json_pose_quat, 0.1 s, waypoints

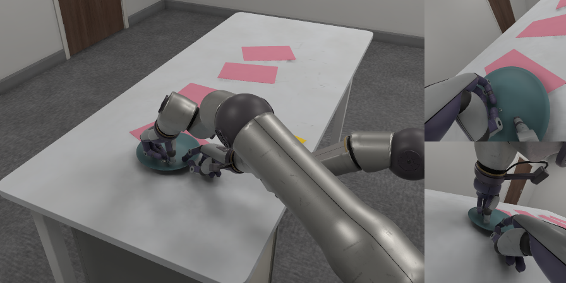R 633 363 -8, 19 38 -91, 96 10 25, 0, tips 36 86 104, 29 124 132, 6 28 84, -11 25 77. L 726 434 0, 0 -8 -100, -88 -47 3, 0, tips 17 -40 113, 24 -63 114, 6 -37 98, -11 -31 88. Camera -191 550 704, 79 -22 -57, -27 -96 -1
{"right": {"position": [0.633, 0.363, -0.008], "rotation": [0.052, -0.635, -0.741, -0.211], "gripper": 0.000, "thumb": [0.036, 0.086, 0.104], "index": [0.029, 0.124, 0.132], "middle": [0.006, 0.028, 0.084], "ring": [-0.011, 0.025, 0.077]}, "left": {"position": [0.726, 0.434, 0.000], "rotation": [0.032, 0.856, -0.516, 0.021], "gripper": 0.000, "thumb": [0.017, -0.040, 0.113], "index": [0.024, -0.063, 0.114], "middle": [0.006, -0.037, 0.098], "ring": [-0.011, -0.031, 0.088]}}

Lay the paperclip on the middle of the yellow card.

{"right": {"position": [0.633, 0.363, -0.007], "rotation": [0.049, -0.635, -0.741, -0.211], "thumb": [0.037, 0.086, 0.104], "middle": [0.005, 0.028, 0.084]}, "left": {"position": [0.726, 0.434, -0.002], "middle": [0.005, -0.037, 0.098]}}
